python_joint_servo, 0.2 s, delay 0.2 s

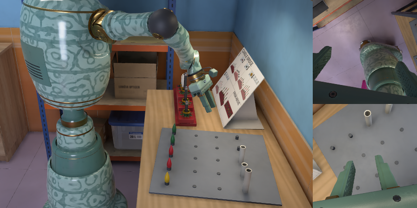R joints 36 110 -70 126 67 -70 -43, 259 -591 206, 13 -48 -87, -97 -25 0, 36. L joints 83 59 -91 119 110 -100 91, 398 262 211, 0 0 -100, 0 -100 0, 110. Torso joints 378. Base. Camera -768 -1257 849, 65 60 -47, 69 -72 1
right.servo_j([0.636, 1.926, -1.223, 2.193, 1.166, -1.214, -0.752])
right.gripper.move(0.036)
left.servo_j([1.453, 1.037, -1.587, 2.077, 1.923, -1.748, 1.591])
left.gripper.move(0.110)
torso.move(0.378)
base.move(0.000, 0.000, 0.000)

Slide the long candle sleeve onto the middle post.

right.servo_j([0.593, 1.978, -1.337, 1.917, 1.188, -0.906, -0.942])
